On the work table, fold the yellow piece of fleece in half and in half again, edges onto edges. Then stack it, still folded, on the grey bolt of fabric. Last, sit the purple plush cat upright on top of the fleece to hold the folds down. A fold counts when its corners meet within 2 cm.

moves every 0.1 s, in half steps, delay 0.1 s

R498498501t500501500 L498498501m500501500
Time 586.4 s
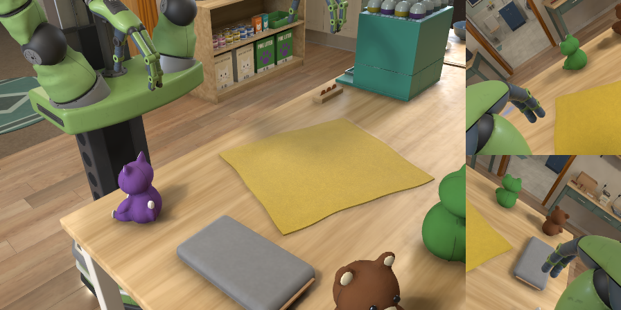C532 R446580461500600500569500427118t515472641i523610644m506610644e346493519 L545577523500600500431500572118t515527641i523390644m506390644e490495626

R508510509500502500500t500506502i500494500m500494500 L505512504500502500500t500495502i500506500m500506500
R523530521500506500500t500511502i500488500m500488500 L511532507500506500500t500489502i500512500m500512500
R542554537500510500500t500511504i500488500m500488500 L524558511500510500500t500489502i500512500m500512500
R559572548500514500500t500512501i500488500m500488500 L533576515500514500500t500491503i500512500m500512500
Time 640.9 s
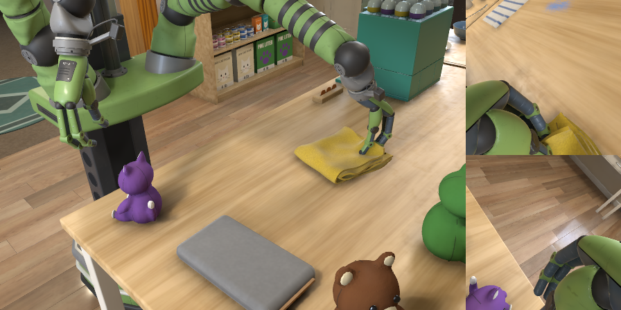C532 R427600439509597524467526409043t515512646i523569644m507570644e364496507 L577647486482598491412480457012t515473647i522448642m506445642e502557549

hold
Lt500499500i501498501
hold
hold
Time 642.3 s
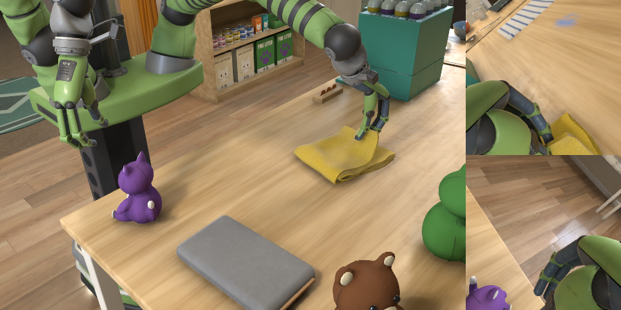C532 R427600439509597524466526409043t515512646i523569644m507570644e364496507 L572633483491599495412490454014t515474647i523446643m506445644e494549547

hold
hold
L498498501502500499500
Lt500505500i500493501m500494500
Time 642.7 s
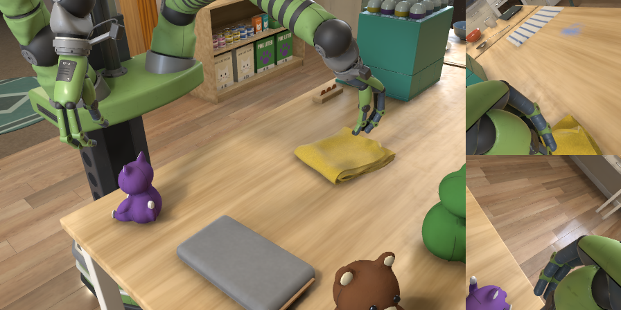C532 R427600439509597524467526409043t515512646i523569644m507570644e364496507 L570630482494600496412493453014t515474647i523446643m506445644e492548546

Lt500508500i500490501m500492500
Li500492500
hold
hold
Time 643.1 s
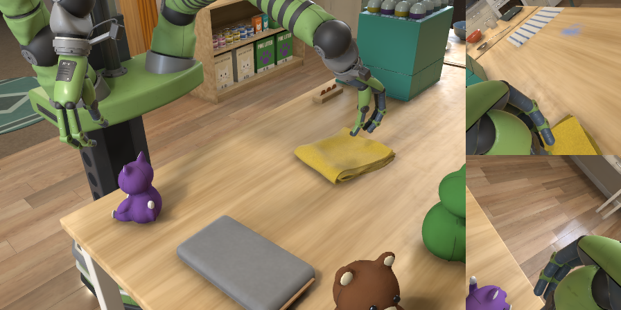C532 R427600439509597524466526409043t515512646i523569644m507570644e364496507 L570631482494600497412493453030t514481647i523437644m506437644e492549546

hold
R505500511496492498500t500495500i500506500m500505500 L496500505500516500500t500505500i500495500m500495500
R513502520495484496500t500489499i500511500m500510500 L493502507499534498500t500510499i500490500m500490500
R519502531492476495500t500485498i500516500m500515500 L488502507499554498500
R524502535490472495500t500483497i500517500m499517500 L486504508498566497500
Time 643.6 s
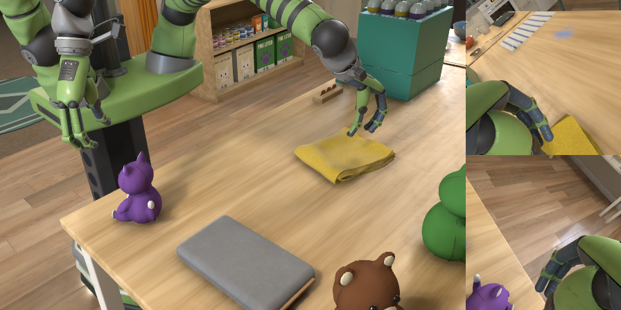C532 R428600441509597523473524407063t515502646i523580644m507580644e363495508 L570631483494600498406494467046t514489646i523429644m506428644e490543548

R526504538489470493500t500486497i500514500m499514500 L484506508498574497500e500430542
R527506540489468493500m500508500 L484506508498576497500
R527506540489468493500 L482506509498576497500
R526504538489466493500 L484506508498576497500
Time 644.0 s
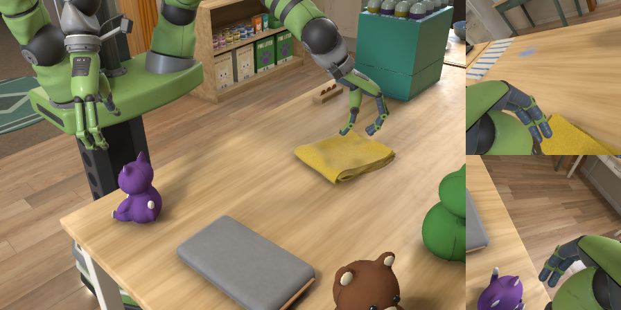C532 R433602447508598518491519402090t515489643i523593644m506593644e360494510 L567632484495600500400495508049t514490646i523427644m506427644e490533555

R526504538489466493500 L485506510496576498500
R527506540489466493500 L484506508497578499500
R527506540489468493500 L485506510497578499500
R527506540489468493500 L485508507498578497500
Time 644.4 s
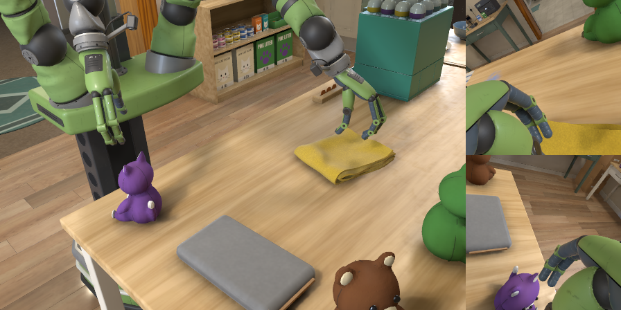C532 R437603452509599513510512401090t515489643i523593644m506593644e358494512 L565634485497600501413497549049t514490646i523427644m506427644e498526565

R524506539489468493500 L488508507498576497500
R522506536489466493500 L487508506496576498500
R520504532489466493500 L490508506497576499500
R518504529490466495500 L491510508496574498500
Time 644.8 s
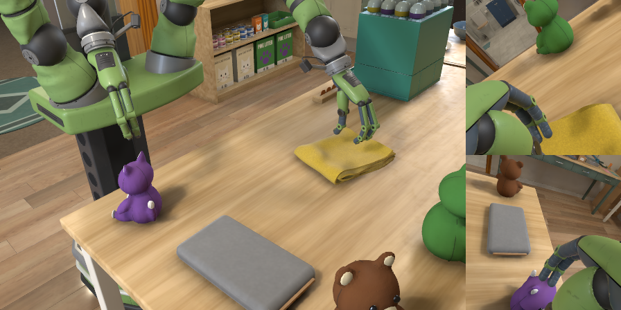C532 R441604458510599509529505404090t515489643i523593644m506593644e356493514 L563636486499600501442498581049t514490646i523427644m506427644e513528578

R521504534491468494500 L489522509496560498500
R524506539491472494500 L487540510497544499500
R523506537492476495500 L488554507498526501500
R518504529493482497500 L492556505
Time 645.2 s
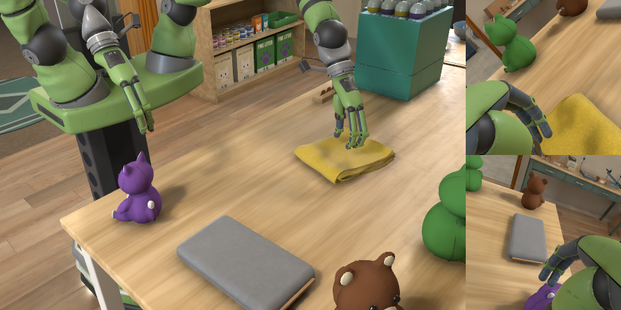C532 R444605462512599506543500410090t515489643i523593644m506593644e355493514 L561640487501600500466500594049t514490646i523427644m506427644e523534586

R511502517 L495542503
hold
hold
Lt501502500
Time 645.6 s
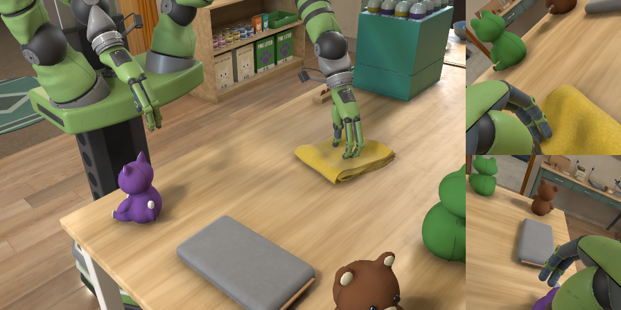C532 R446605465512599504548498412090t515489643i523593644m506593644e355493514 L561646487500600500469500595049t515491646i523427644m506427644e527538587

hold
L499502503t501502500i500499500
Lt501502500m500499500
hold
R497498499499500498500
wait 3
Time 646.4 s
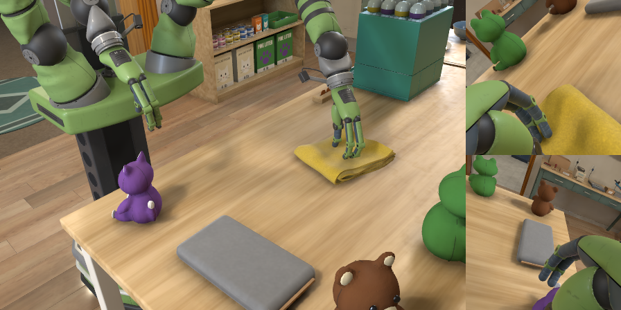C532 R446605465513599504548497412090t515489643i523593644m506593644e355493514 L561646487500600500470500595050t515492646i523427644m506427644e527539587

Lt500502499
Lm501499500
Li499499501
hold
Lt500503499m500499500
R501500506500496500500 L485502507500498500500i500499500
R506502513497490499500 L465502512500496500500
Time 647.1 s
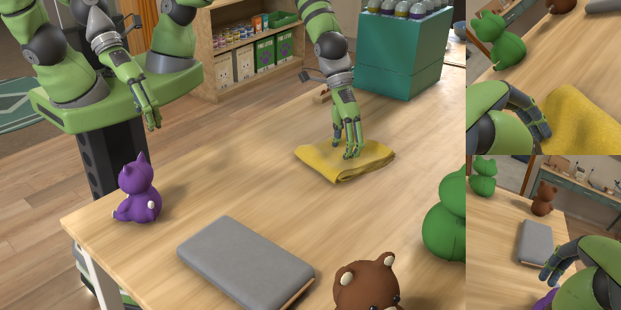C532 R446605465513599504549497413090t515489643i523593644m506593644e355493514 L560646487500600500469500595050t515491646i522426644m507426643e527538587

R513502520493482497500 L436502521500492500500
R518504529491476494500 L408502530500490500500
R522506536490470492500 L389502537500486500500i501500500
R524508539489466493500 L380502542501486502500m499500501
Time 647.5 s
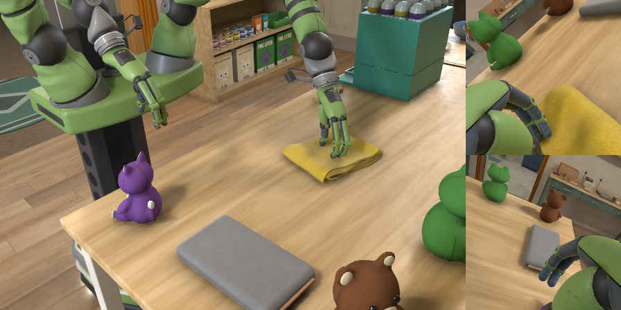C532 R449606468515599501558492419090t515489643i523593644m506593644e355493514 L548647490500600499465501594051t515491646i523426644m507426643e515528582

R524508539489466493500 L377502544501484502500m499501501
R525508541489466493500 L378502546503484501500t501504500i500501500
R525506541489466493500 L377500544502484499500t501504499m500501500
R525506541489464493500 L377500544502484499500
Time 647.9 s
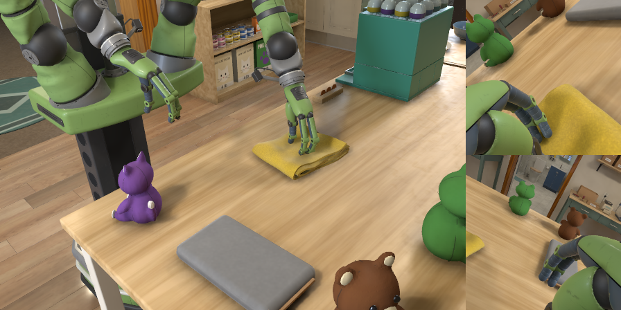C532 R454608474519598498572485433090t515489643i523593644m506593644e356493514 L529647497500600500458500591051t514493646i523427644m506427644e492516572

R525506541489464493500 L377500544502484499500
R527506540489464493500 L377500544502484499500
R525506536490468495500 L389500541502486499500
R519506531492474495500 L411500535500488500500
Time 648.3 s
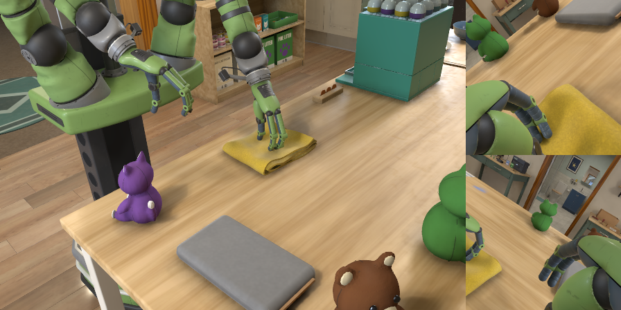C532 R458609480522597496583479449090t515488643i523593644m506593644e358494511 L509646503500600500450500587051t515493646i523427644m506427644e468510567

R515504524493480497500 L433502528500490500500
R512502519495484496500 L444502523500492500500t501502500
R512500519495484496500 L446502520500492500500e430500494
R512502519495484496500 L442500520500492500500e425500497
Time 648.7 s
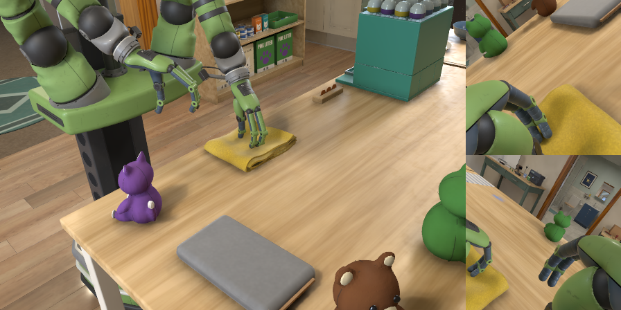C532 R461610483525597495588476459090t515488643i523593644m506593644e356496506 L500646507500600499446501584051t515493646i523427644m506427644e456509566

R514502522492480495500 L430502525501492502500i501499499m501499499e413500500
R515502524491476494500 L423500527501490502500t501501499e404500506
R521504529491474494500 L433488525e419492518
R523504533491472494500 L452470518502494499500t501499500i500501500e444482531
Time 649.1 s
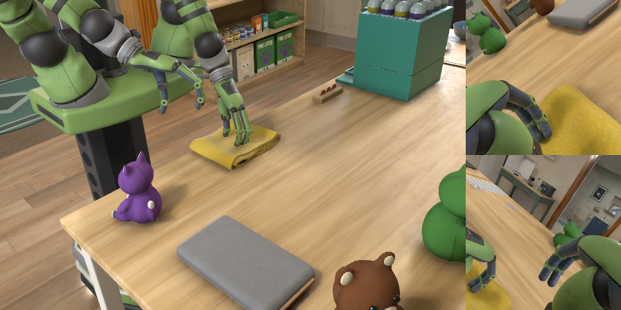C532 R463611487528596494591472471090t515488643i523593644m506593644e353501498 L488646510500600500443500582051t515492646i524426643m507426643e442509567

R521502529492478495500 L476468510t500496501i499504500m499502500
L490478506500498500500t499500500i499500501m499500501
hold
hold
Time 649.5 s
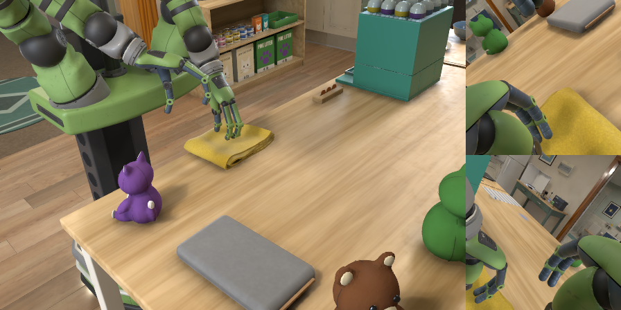C532 R466611490530595494593469481090t515489643i523593644m506593644e352505492 L485643511500600500442500581049t515491646i523427644m506426644e439506571

hold
Lt500501500
hold
hold
R501498506
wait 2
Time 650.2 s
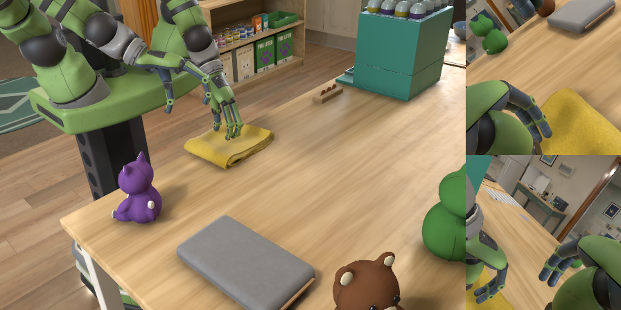C532 R466611490530595494593469481090t515488643i523593644m506593644e352505492 L485642511500600500442500581051t515492646i523426644m506426644e439506571

hold
hold
Re495506489 L499496503
R501488502e495498489 L499488503e497490499
R499474503e496482490 L499472503e497476499
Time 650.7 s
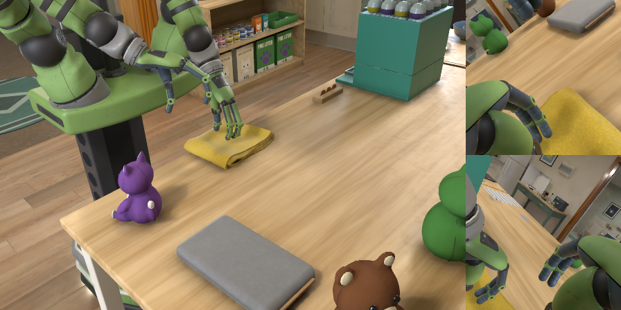C532 R466611490530595494593469481090t515488643i523593644m506593644e352505491 L485642511500600500442500581051t515492646i523426644m506426644e439506571

R499456503e499460498 L499456503e497460499
R499440503e499446506 L499440503e500446504
R499430503e496438512 L499432503e501438509
R501432502e498438508 L501434502e501440506
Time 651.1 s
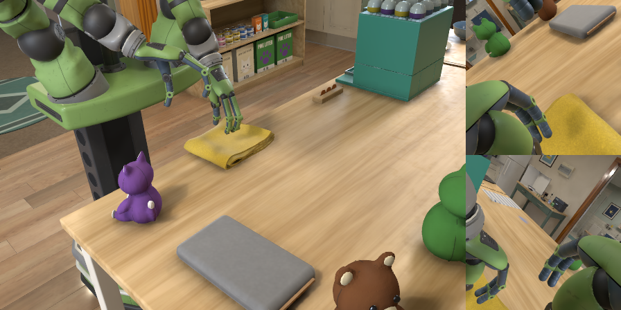C532 R466604490530595494593469481090t515488643i523593644m506593644e351497492 L485635511500600500442500581051t515492646i523426644m506426644e439498572

R501438502e499442503 L501438502e501442502
R501444502e501446497 L501444502e502444499
R499446503e501446497 L499446503e502446499
R499444503e500446500 L499444503e502446499
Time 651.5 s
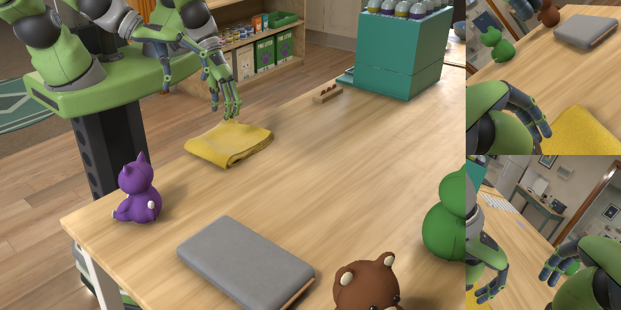C532 R466594490530595494593469481090t515488643i523593644m506593644e351488493 L485625511500600500442500581051t515492646i523426644m506426644e439489572

R499444503e500444500 L499444503e500446500
R499444503e501446497 L499444503e502446499
R499444503e501446497 L499444503e501446497
R499448503e502448492 L501448502e501448494
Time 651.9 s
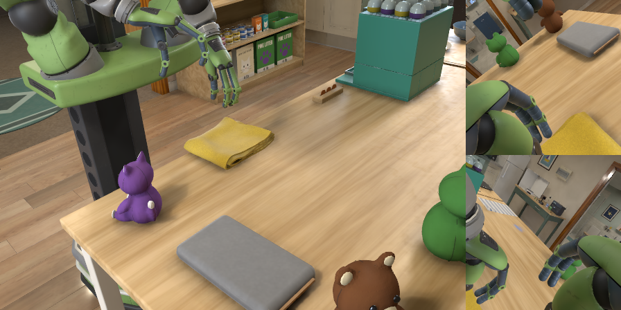C532 R466585490530595494593469481090t515488643i523593644m506593644e351479493 L485616511500600500442500581051t515492646i523426644m506426644e439480572

R499458503e505456485 L501458502e500456488
Re506472487 Le500472488
R500488504 L499488503
hold
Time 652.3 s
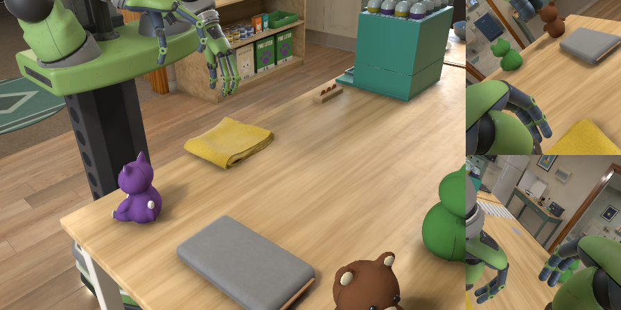C532 R466579490530595494593469481090t515488643i523593644m506593644e352473491 L485610511500600500442500581051t515492646i523426644m506426644e439474571

hold
hold
hold
R496520505500494496500 L510508520492514498500t500502500i500498500m500498500
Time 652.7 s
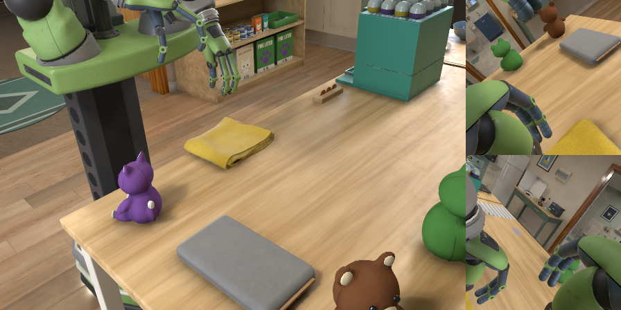C532 R466579490530595494593469481090t515488643i523593644m506593644e352473491 L485610511500600500442500581051t515492646i523426644m506426644e439474571

R488542507500488493500 L522520538483528496500t500508499i500492500m500492500
R482566509500482488500 L532530558476542496500t500511498i500490500m500490500
R480574510499480487500 L534536566471550495500i500492500
R479578511500478486500 L535536570469554496500
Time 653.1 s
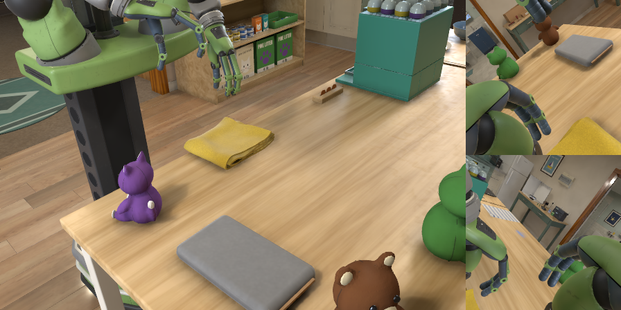C532 R464586491534594496593466487090t515488643i523593644m506593644e346490474 L489613516502600492455508589068t515500645i523418644m506418644e451475569

R477580512500478486500e416720385 L535538575469556496500
R477584512500476486500e416732411 L538540575467558497500
R477590512499476484500e414734438 L540544579466562495500
R479590515498474482500e423720468 L538546580465564496500
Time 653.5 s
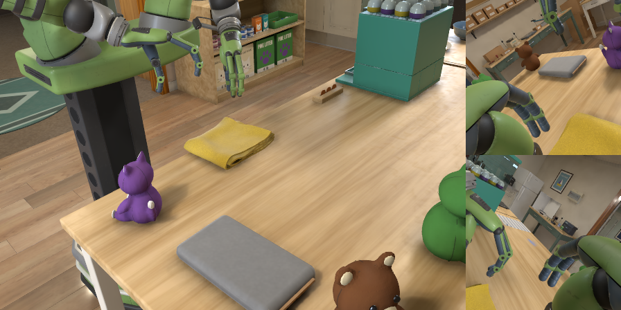C532 R461600493541591501591459499090t515488643i523593644m506593644e332525458 L495620526500597474485525596072t515503644i523416644m506416644e475484563

R478590518498474482500e433696490 L531544575463564497500
R479586527498478482500 L516544568464554499500
R480586536500488481500 L500546557467530500500
R481584545502498480500 L488548548472508501500
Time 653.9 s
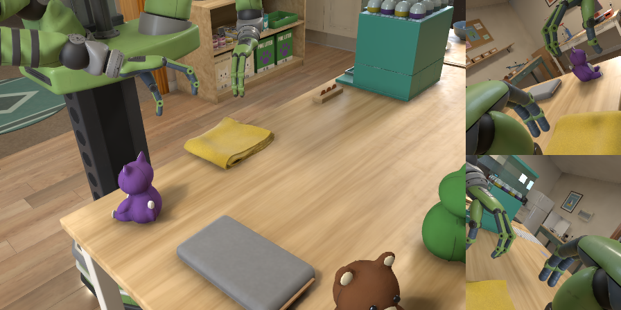C532 R458614496550587506586450511090t515488643i523593644m506593644e321558458 L499627537491590457517544588072t515503644i523416644m506416644e498501559

R481582552502506480500 L475548539474492504500
R484580557503508479500 L465548531474488504500e582616498
R484580562502510477500 L458552527473484505500e594622514
R489586561502514477500 L453560522473482505500e605640536
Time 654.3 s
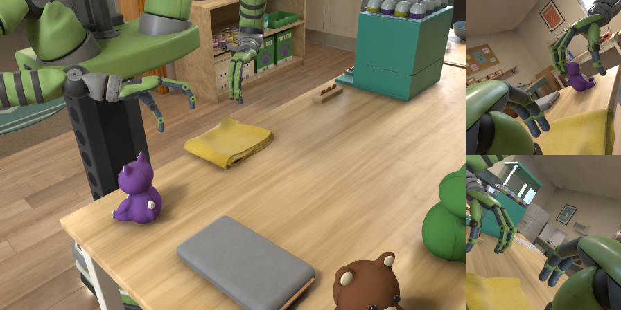C532 R456628504559580506580440508090t515488643i523593644m506593644e309596475 L495634542491582444515557581072t515503644i523416644m506416644e512520558

R490592560501518478500 L452570518473478505500e612656555
R497590552500520481500 L457572515476478503500e598660562
R499578540499520487500 L466568510482478502500e581642565
R503552527499514491500 L479548504488484500500e549602547
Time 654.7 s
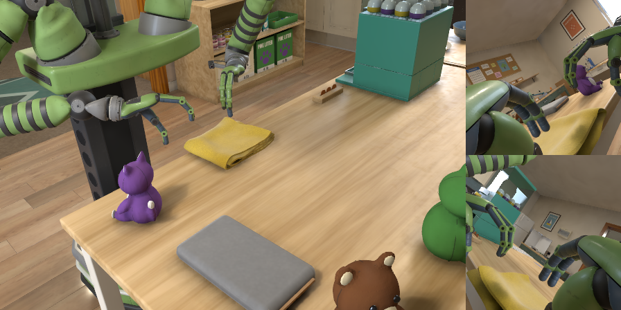C532 R455642512569572501572431500090t515488643i523593644m506593644e303623509 L488645544496573432504568573072t515503644i523416644m506416644e528545567

hold
L496508500
hold
R498500501
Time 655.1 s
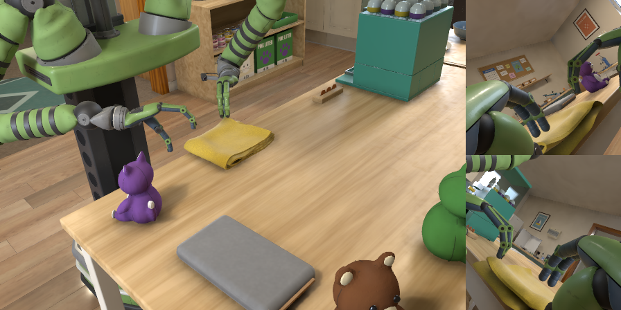C532 R455647514571570497570429497090t515488643i523593644m506593644e303627518 L486649544500571429500571571072t515503644i523416644m506416644e531551570

hold
R503500498500498500500 L498500497t500505499i500495500m500495500e505500508
R513504494500496500500e514504484 L498500485500498500500t501507499i500493500m500493500e515498521
R526508486500494500500e527508471 L499502468500494500500e523498533
R538512478500492500500e540512458 L502502454498492501500e524498539
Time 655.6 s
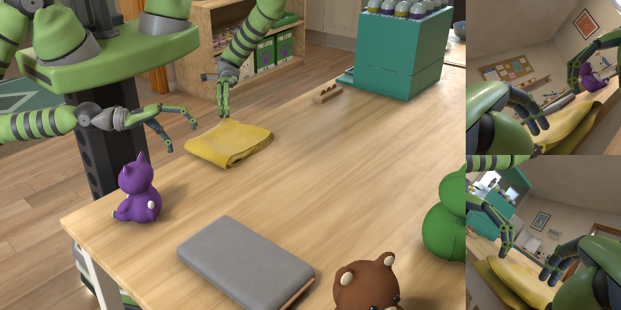C532 R456648514571570498570429498090t515488643i523593644m506593644e305627515 L486650542500571429500571571082t515508644i523411644m506411644e533551573

R542514473500492500500e544510449 L506502449498492501500e521498534
R541510475 L511500453i500499500m500499500e513492520
R531504481 L513500464
R519500488
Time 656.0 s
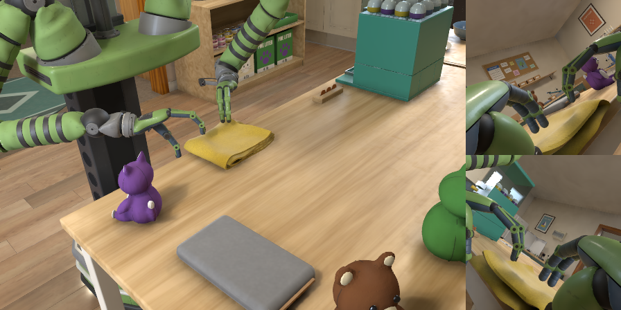C532 R463650510571571501571429501090t515488643i523593644m506593644e311629508 L487650534503570429497571570086t515510643i523409644m506409644e535550577

L505498492500500500500
hold
hold
hold
